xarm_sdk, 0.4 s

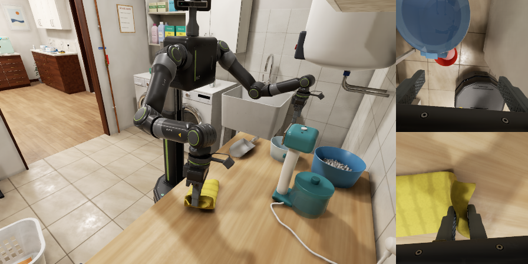R 525 -591 943, 9 -21 -97, 37 -90 23, 16. L 641 234 975, 0 0 -100, 0 -100 0, 110. Camera 777 -953 1416, -51 72 -47, 81 58 3
right.set_servo_cartesian([525.0, -590.6, 942.5, 166.7, 0.0, 22.4])
right.set_gripper_position(127)
left.set_servo_cartesian([640.5, 234.5, 974.7, -179.9, 0.1, 0.0])
left.set_gripper_position(850)

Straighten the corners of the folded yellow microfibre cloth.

right.set_servo_cartesian([516.4, -563.7, 959.9, 151.3, 0.1, 22.4])
right.set_gripper_position(96)
left.set_servo_cartesian([641.1, 233.9, 974.3, -179.9, 0.0, 0.0])
